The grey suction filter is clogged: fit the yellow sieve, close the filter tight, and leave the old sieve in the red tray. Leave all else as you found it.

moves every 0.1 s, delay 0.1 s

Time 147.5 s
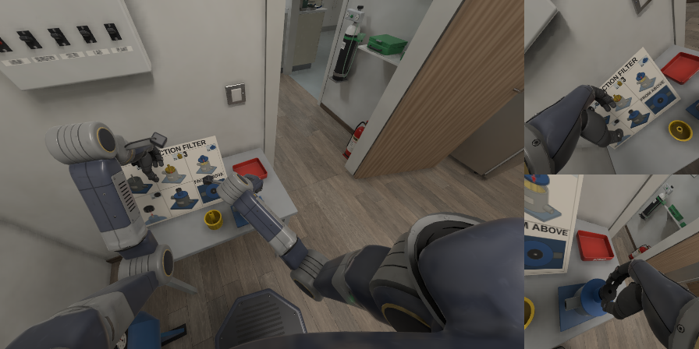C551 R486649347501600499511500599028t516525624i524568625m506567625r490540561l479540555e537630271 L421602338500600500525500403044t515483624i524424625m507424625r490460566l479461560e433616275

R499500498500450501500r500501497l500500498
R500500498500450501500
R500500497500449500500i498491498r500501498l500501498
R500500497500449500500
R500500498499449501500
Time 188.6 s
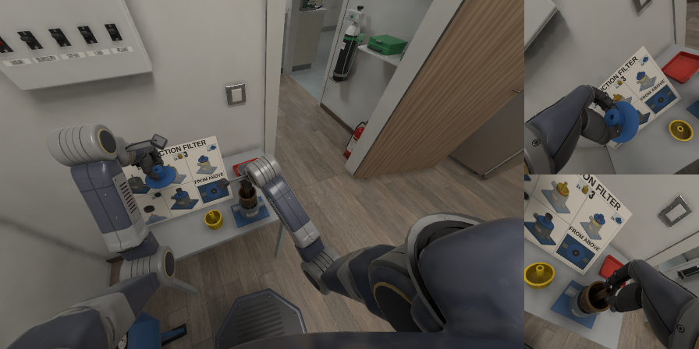C551 R486631348500600500461500592003t513537624i526558627m506553624r490540558l479540553e539628280 L421603338500600500525500403026t515475624i524434626m506434625r490457556l478458551e434616274

R500470507
R500481520t507515495m500498499r499501499l500501499
R500494533
R500504541
R499509544m500499499r500502499
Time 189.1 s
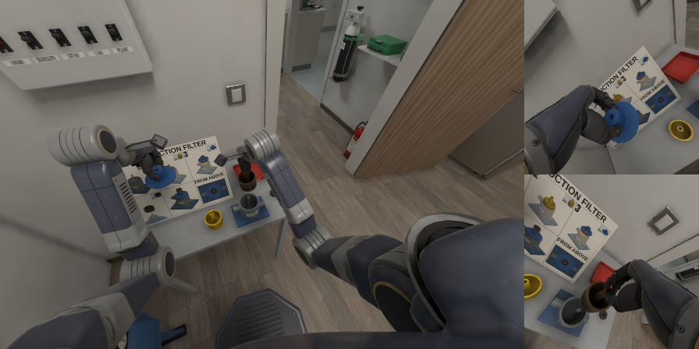C551 R485624362501600499461501592003t514537625i525559627m506552624r490542556l478542551e534621292 L421603338500600500525500403026t515475624i524434626m506434625r490457556l478458551e434616274

R500513545
R501516545501501501500
R500521544
R498525543
R497526540
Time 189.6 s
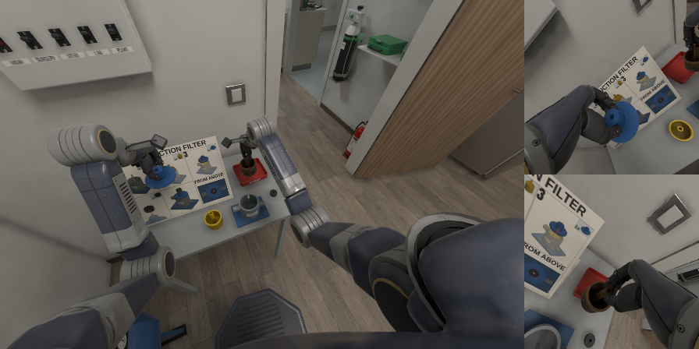C552 R484634387500600499462501592003t514537624i525559627m506552624r490543556l478542551e532614303 L421603338500600500525500403026t515475624i524434626m506434625r490457556l478458551e434616274

R497526537
R498525530t507516495i496486495m500500501
R499522521
R500518512
R500514505
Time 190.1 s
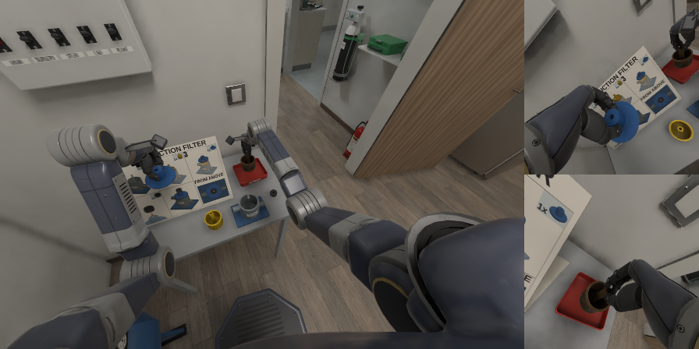C552 R483647402500600499462501592003t514538625i524560627m506553625r490543556l478542551e530606309 L421603338500600500525500403026t515475624i524434626m506434625r490457556l478458551e434617274

R501508501
hold
hold
R500499498
R500500498
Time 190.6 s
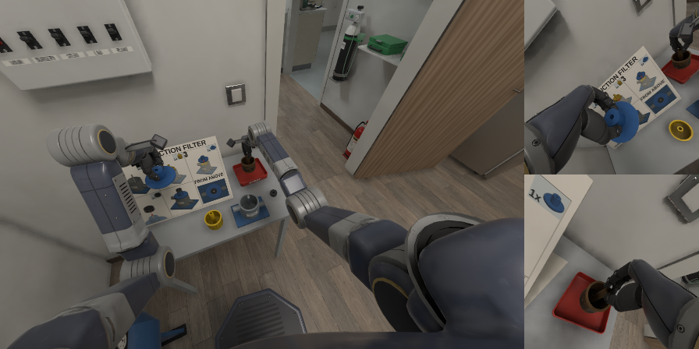C552 R483649402500600500462500593003t514538625i524560627m506553625r490543556l478542551e530607309 L421603338500600500525500403026t515475624i524434626m506434625r490457556l478458551e434616274

R501507499
R503515499500500502500
R503521498501500503500
R503524498501500503500
R503519499500500503500
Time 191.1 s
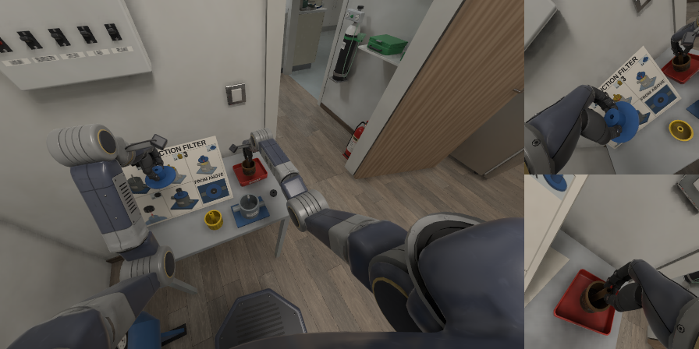C552 R484658402497600500462499592003t514538625i524560627m506553625r490543556l478542551e531609308 L421603338500600500525500403026t515475624i524434626m506434625r490457556l478458551e434616274

R503513500500500503500
R501506500
R501503498
hold
hold
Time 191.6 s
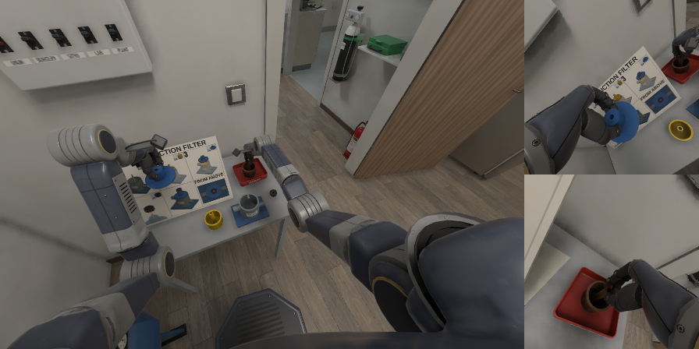C551 R484661403494600501462497592003t514538625i524560627m506552625r490543556l478542551e531609308 L421603338500600500525500403026t515475624i524434626m506434625r490457556l478458551e434617274

Rt503508498i499492498
R502503498t500501500i500501500
Rt500499500i500502500m500502500
Rt500497500i499503500m500503500
R501501499t500496499i499503499m500505500
R501498498t501493500i499506499m500509501r500499502l500499501
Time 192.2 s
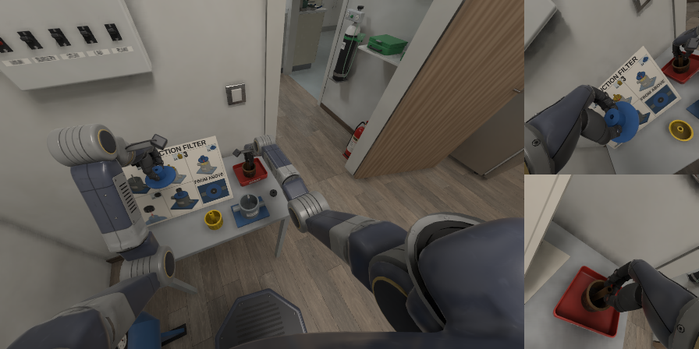C552 R485662403494600500462498592008t514535625i524563627m506555625r490543556l478542551e531609308 L421603338500600500525500403026t515475624i524434626m506434625r490457556l478458551e434616274

R500489498t501486500i499511499m500516501r500496503l500500503
R499480497500500499500t501484500i500513499m500518500r500499505l501498505
R495473493i500508499r500499503l500499503
R491471486r500501505l501498503 Lt501484496m500505499
R486476473500500499500l501499503
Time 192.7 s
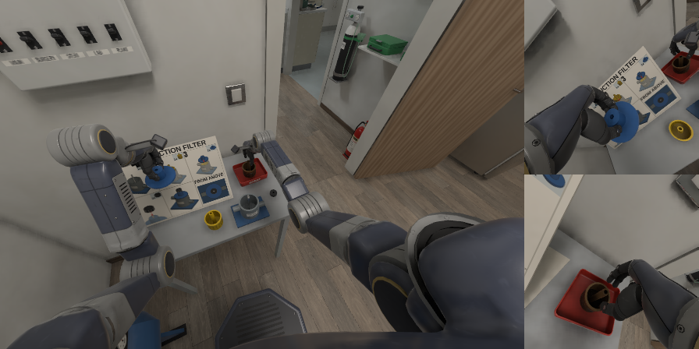C552 R483653401495600500462498592043t515518624i524577626m506575625r490541561l478540556e531610306 L421603338500600500525500403026t515475624i524434626m506434625r490457556l478458551e434616274

R482482462r500501503
R480487457r500500502l500500502e501515482
R480491455499500499500
R479493454r500499501
R479495455500500499500t500501500r500499501
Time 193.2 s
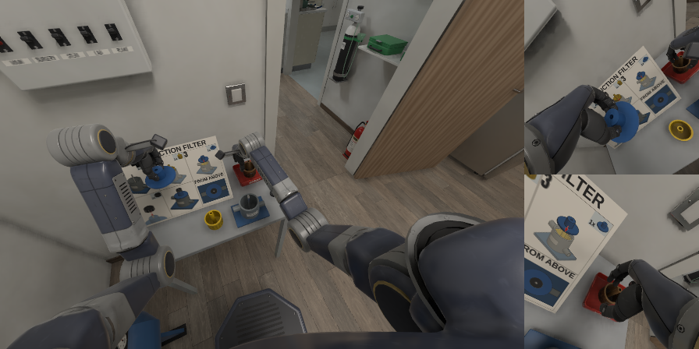C551 R473645380496600500462498593045t515517624i524577625m506576625r490541565l478539559e531619295 L421603338500600500525500403026t514475624i524434626m506434626r490457556l478458551e434616274

R478499455
R477502454499499499500
R476503454
R476503454499500499500
R478505456
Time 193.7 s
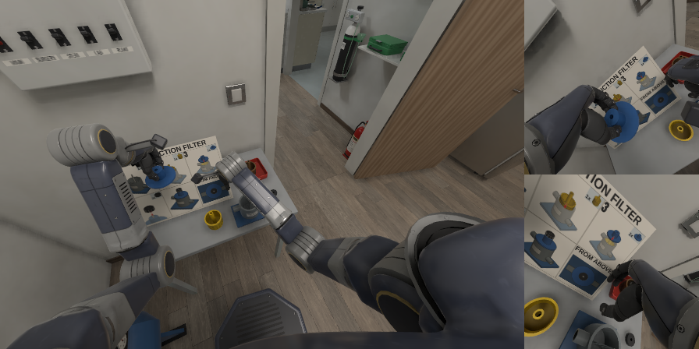C551 R459645352498600500462499592044t515517624i524577625m506576625r490540566l478539559e529624285 L421603338500600500525500403026t514475624i524434626m506434626r490457556l478458551e434616274

R480507458500500499500
R484509464500500499500 Lt503485496i498511497
R489510472
R493510483500500499500
R496510491
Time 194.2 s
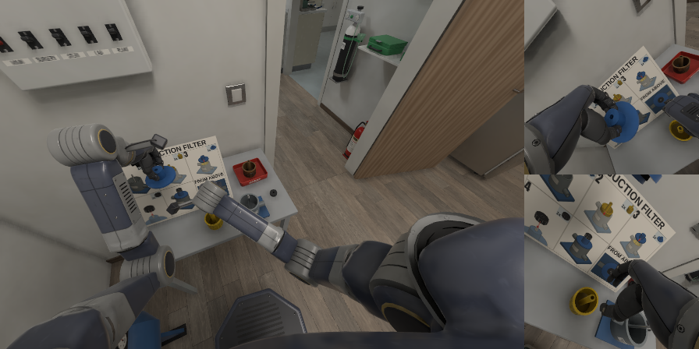C551 R451650336499600500462499593044t515517624i524577625m506576625r490540566l478539559e529626280 L421603338500600500525500403026t515475624i524434626m506434626r490457556l478458551e434616274

R498507496
hold
hold
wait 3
R502499499
hold
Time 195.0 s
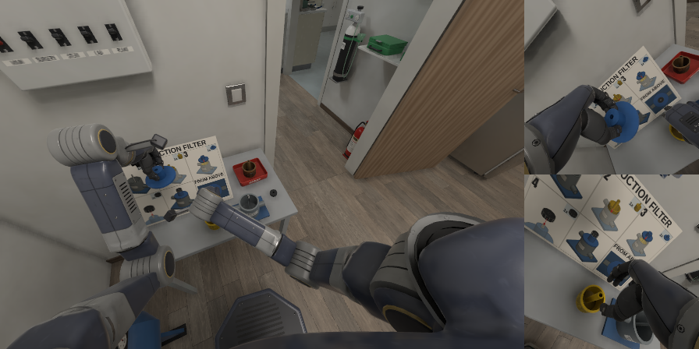C551 R450652334500600500462500592044t515517624i524577625m506576625r490540566l478539559e529626279 L421603338500600500525500403026t515475624i524434626m506434626r490457556l478458551e434616274

hold
hold
R499507498t500508500i500492500m500492500
R498514498t500502500i500499500m501500500
R498519498t500507499i500497500m500498500r500500499l500500499
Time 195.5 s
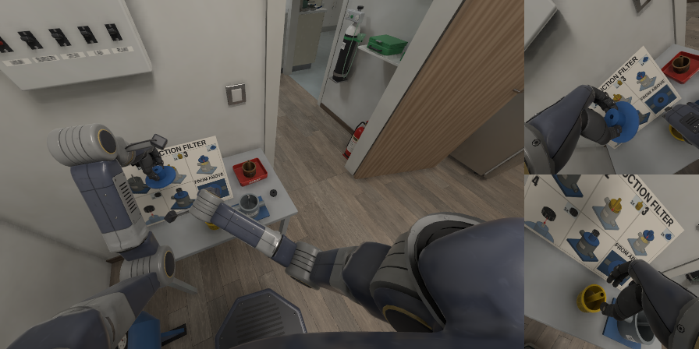C551 R449656334500600500462500592036t515522624i524572625m506572625r490540566l478539559e529626278 L421603338500600500525500403026t515475624i524434626m506434626r490457556l478458551e434616274

R498520498t500504500i500495500m500495500r499500500l501500500
R500517498i500495500m500495500r500500501
R501512499t500503500i500495500m500495500r500500501l500500501
R501506499500500500500t499500500i500499500m500499500
Rt500505499i500497499m500497499r500500499l500500499
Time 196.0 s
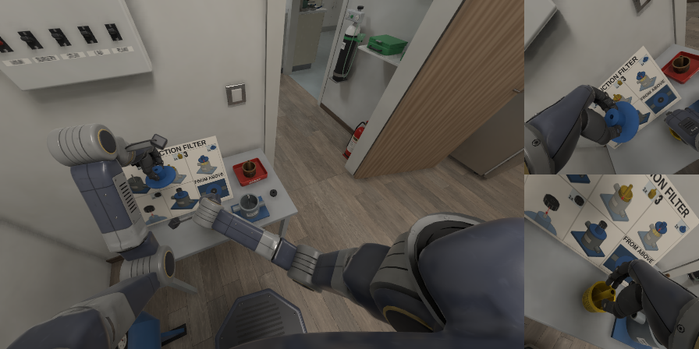C551 R449664333500600500462500592026t515526624i524567625m506568625r490540566l478539560e530627277 L421603338500600500525500403026t515475624i524434626m506434626r490457556l478458551e434616274

Rt500502500i500497500m500497500l501500500
Rt500503500i500498500m500499500
Ri500498501m500498501
Rt500503500i500495500m500496500
Rt500503500i500494500m500495500
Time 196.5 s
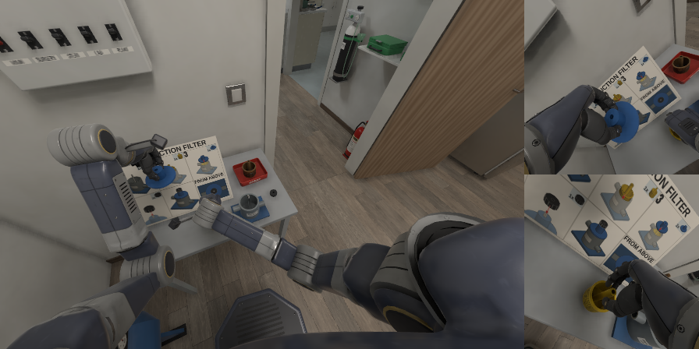C551 R449664333500600500462500592018t515530624i524563626m506564625r490540566l479539559e530627277 L421603338500600500525500403026t515475624i524434626m506434626r490457556l478458551e434616274

Rt500504500i500494500m500495500
Rt500503500i500494500m500495500
R500500500t500503500i500494500m500495500
Rt500499500i500494500m500500499
Rt500503499i499498499m500499499
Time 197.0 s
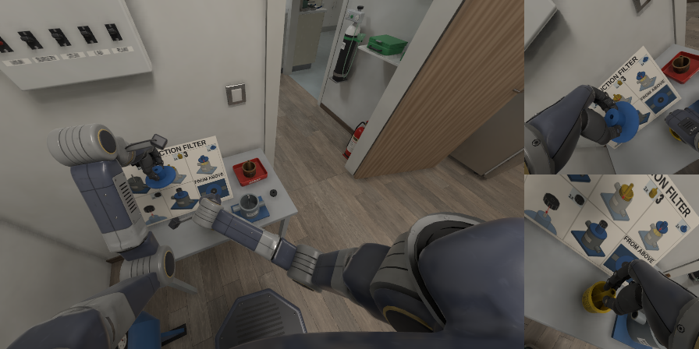C551 R448664334500600500462500592009t515532625i524554626m506559626r490540566l479539559e530627277 L421603338500600500525500403026t515475624i524434626m506434626r490457556l478458551e434616274

R501499498t501509497i499498498m500497498r500500498l500500498
R502492498500499500500t501510497i499498498m500495499r500500497l500500497
R503482499500497500500r500500497
R506470500500496500500i499496498r500500497l501501497
R510461501500496500500r500500497
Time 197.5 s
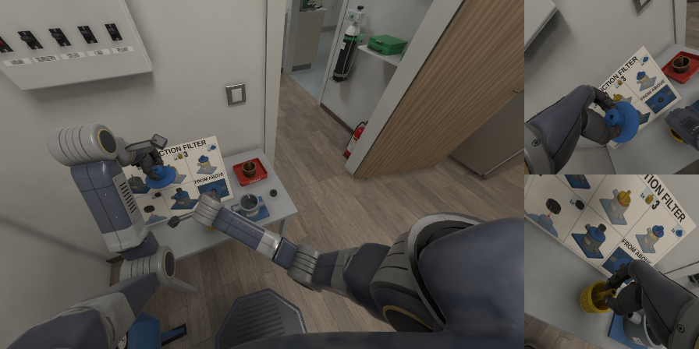C551 R450656333500600500458500591007t516534624i524555625m507559626r490540562l479539556e530627278 L421603338500600500525500403026t515475624i524434626m506434626r490457556l478458551e434616274

R515459503500495500500t500508498m499495498r500500497l501501498
R521461505500495500500t500510498i499496499m499494497r500500497l500500498
R527463508499495500500t501511497i499495499l500500498
R532465511499495500500m500494497r500501498l500500498
R535469513500495500500i499494498r500501498l500501498
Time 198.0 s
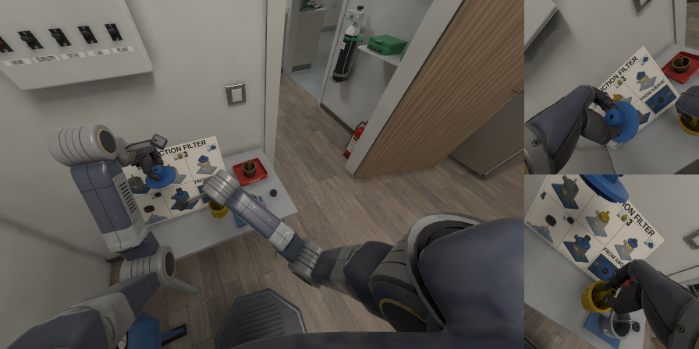C551 R464633338500600500449500586006t516535624i524554625m506558625r490540558l479540552e532626281 L421603338500600500525500403026t515475624i524434626m506434626r490457556l478458551e434616274

R536473515500495500500
R537479515500495500500t500509497i499495498r500501499l500501499
R538484515500495500500t500507498i499496499m500495498
R533491512500495499500i499497499m500496498r499501499
R526498509500495499500r499501499l500501500
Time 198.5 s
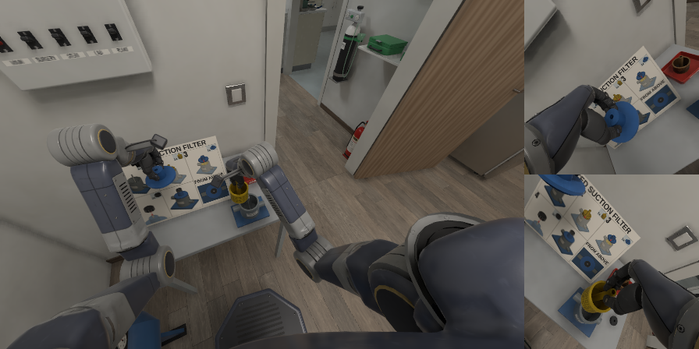C551 R482625346500600500442500581007t516534624i524554626m506558625r490542556l478541551e536626284 L421603338500600500525500403026t515475624i524434626m506434626r490457556l478458551e434616274

R517503505500496500500r499502499
R508506502500497500500 Lt503485496m500506497
hold
hold
hold
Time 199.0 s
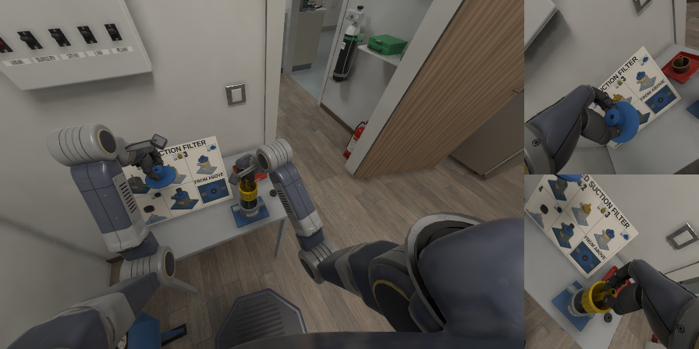C551 R486627348500600500438500578007t515534624i524554625m506558625r489543556l478542551e538627282 L421603338500600500525500403026t516475624i524434626m506435625r490457556l478458551e434616274

hold
hold
R500500498
hold
hold
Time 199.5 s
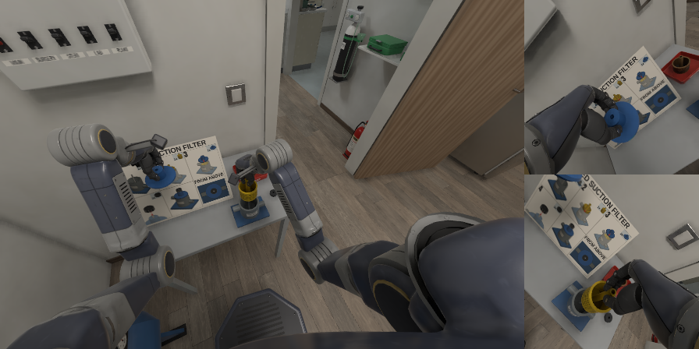C551 R486627347500600500438500578007t515534624i524554625m506558625r489543556l478542551e538627282 L421603338500600500525500403026t516475624i524434626m506435625r490457556l478458551e434616274

hold
R499501498501500500500
R498502498502500500500
R498503498502500500500 Lt501484496m500505499
R499503498502500499500
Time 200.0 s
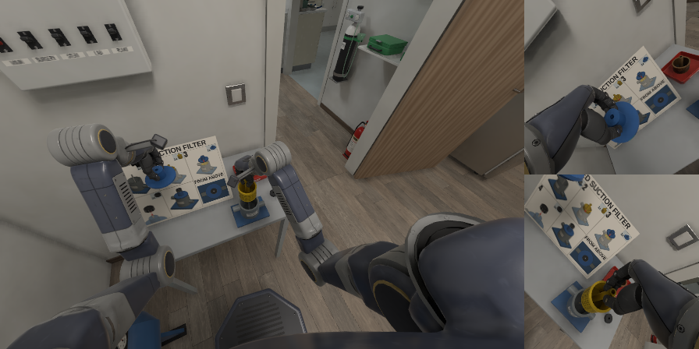C551 R485628347500600502438499578007t515534624i524554625m506558625r489543556l478542551e539627281 L421603338500600500525500403026t516475624i524434626m507435625r490457556l478458551e434616274

R499503499
R500503499
R501504499
R501505499
R501507500
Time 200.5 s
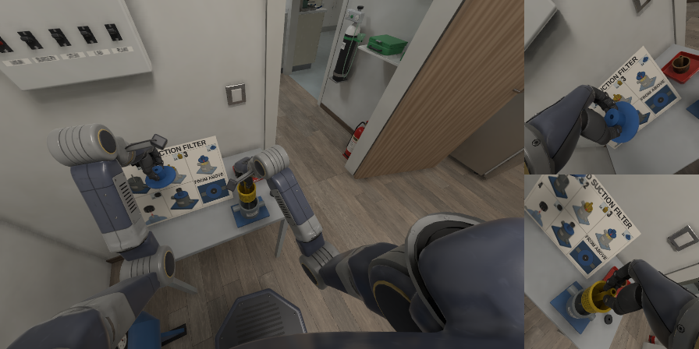C551 R485630347501600504438498578007t515534624i524554625m506558625r489543556l478542551e539628280 L421603338500600500525500403026t515475624i524434626m507434625r490457556l478458551e434616274

R502508500t500509497i499496498m500495498
R502506500t500511497i498495498
Ri498494498
Rt501511497
hold
R502506499
R501513499
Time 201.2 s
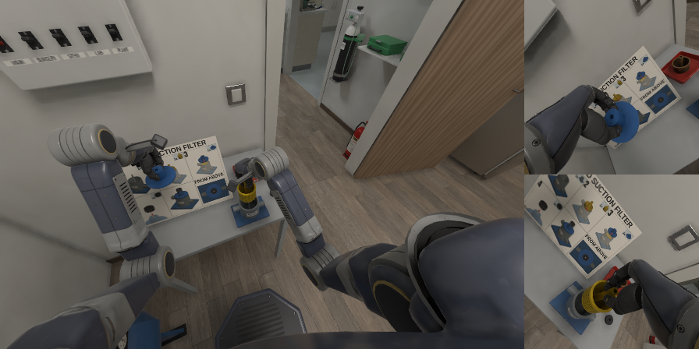C551 R485631348501600504438497578006t515535624i524554625m506558624r489543556l478542551e540628279 L421603338500600500525500403026t515475624i524434626m507434625r490457556l478458551e434616275

R501522499
R501529499
R502535498
R503538498
R503534498
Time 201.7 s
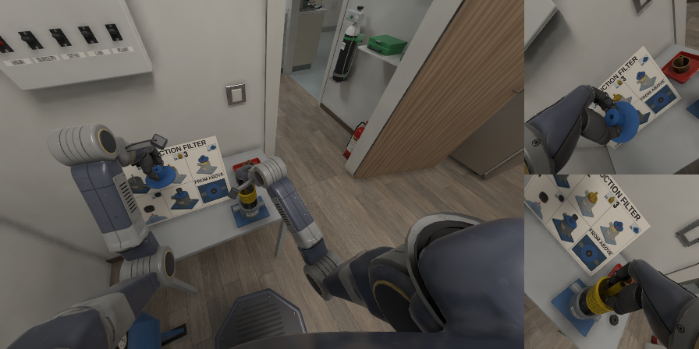C551 R485645348501600504438498578006t515535624i524555626m506557625r489543556l478542551e543630272 L421603338500600500525500403026t515475624i524434626m507434625r490457556l478458551e434616275

R501535498
R499527498
R498520498 L500499499
R498515498
hold
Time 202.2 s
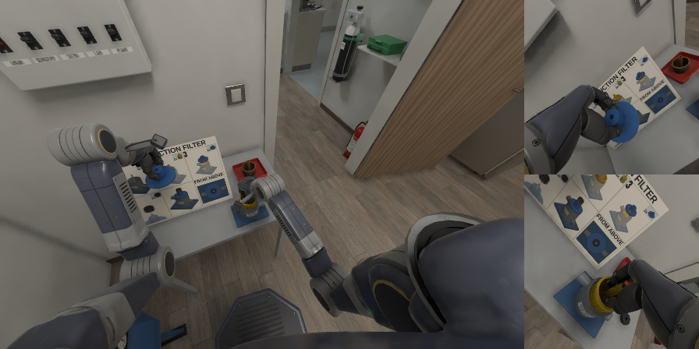C551 R485658348501600504438497579006t515534624i524555626m506556625r489543556l478542551e545631266 L420602338500600500525500403026t515475624i524434626m507434625r490457556l478458551e433616275

hold
hold
hold
R499503498497500501500
R500506499495500501500
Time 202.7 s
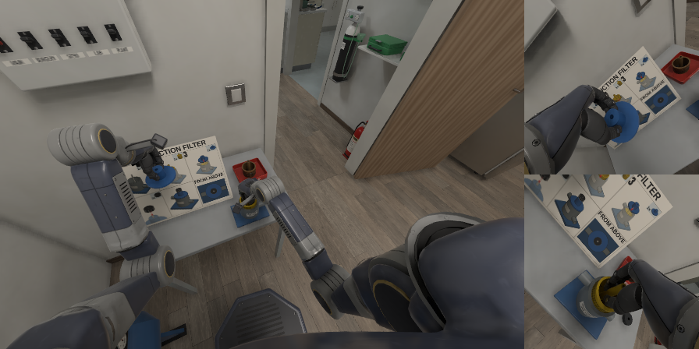C551 R485659347500600503438498579006t515535624i524555626m506556625r489543556l478542551e545631266 L420602338500600500525500403026t515475624i524434626m507434625r490457556l478458551e433616275

R500509499
R500510499
R500511498
R499509499m500496497
R499508499
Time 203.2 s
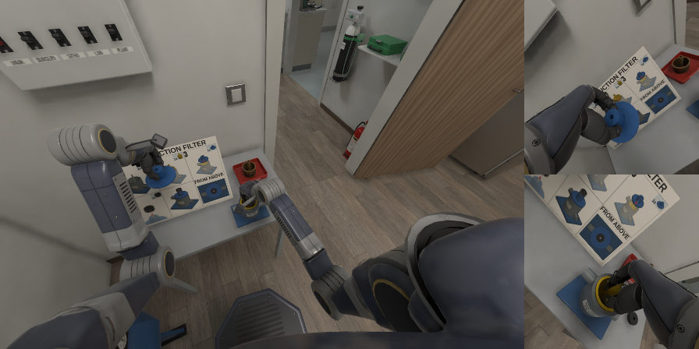C551 R486664347500600501438499579006t515535624i524556626m506556625r489543556l478542551e545631265 L421603338500600500525500403026t515475624i524434626m507434625r490457556l478458551e434616275

R499506499
hold
hold
R499501499498499500500t500508497i499495498m500497498
Rt500503499i500498499m500499499
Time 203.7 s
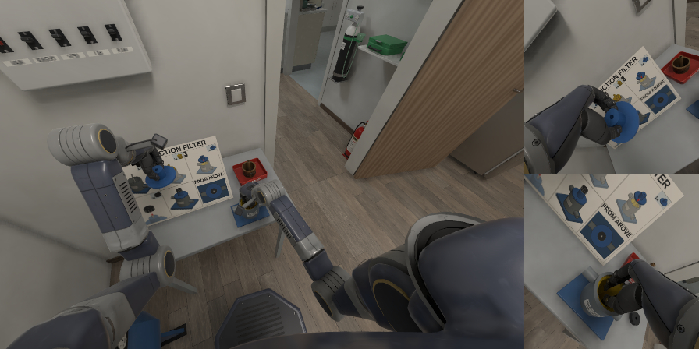C551 R485665348500600501438499578006t515535624i524556626m506556625r489543556l478542551e545631265 L421602338500600500525500403026t515475624i524434626m507434625r490457556l478458551e433616275

Rt500499500i500501500m500501500
R499500499t500498500i500502500m500503500 L501500499
R500492500499498499500t500497500i499503500m500504500 L507504500
R501481501499495499500t500496500i500504500m500506500 L516508501
R500469501499492500500t500498500i500506499m500506499r500498504l501498503 L526513502
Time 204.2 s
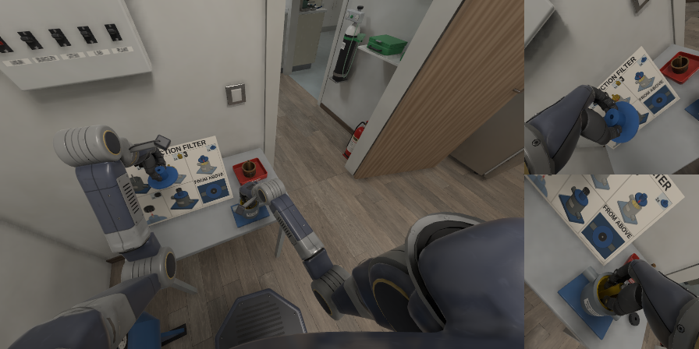C551 R486662347500600500435500576014t515531624i524560626m506560625r489543556l478542551e545631266 L424605339500600500525500403026t515475624i524434626m507434625r490457556l478458551e435618273

R500464499499489500500t500499500i500504500r500499503l500499503 L534517503
R500463499500488500500m500501500r500498506l500499504 L541518504
R502465501500489500500r500500504l500499502 L544518505
R512469511500489500500r500500504l501498504 L544519505
R524472523500488500500r500500502 L544520505
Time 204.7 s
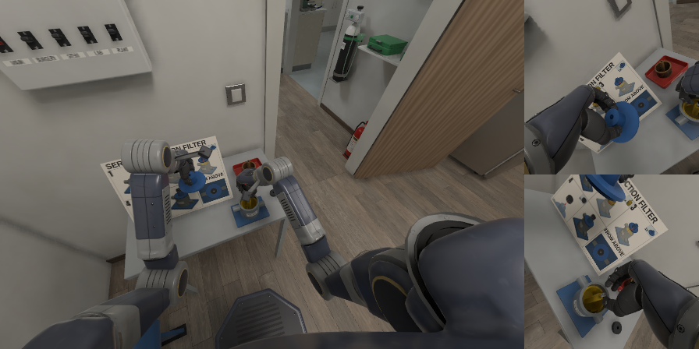C551 R489641351500600501419500558018t515530624i524564626m506563625r490541563l478539557e542629277 L448616342500600500525500403026t515475624i524434626m507434625r490457556l478458551e443622267

R532474530499488500500r500500502l501499503 L544521506
R536477532499489500500r500500502 L544521506
R537482533500489500500 L544520506
R535487532500489500500r500499501 L543520506
R530494527500488500500 L540521505
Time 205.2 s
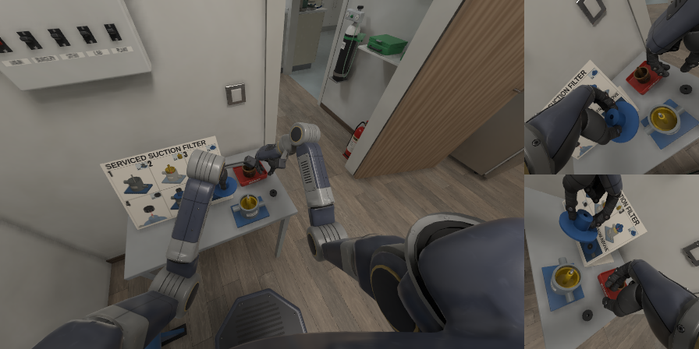C552 R506632367500600500409500541018t515530624i524564626m506563625r490541566l479539559e545620296 L470627346500600500525500403026t515475624i524434626m507434625r490457556l478458551e450623264

R524500522500489500500 L537522504
R515506513500491500500 L530521502
R507509505501494500500 L522519501
R502506501501497500500 L512515500
L504511499
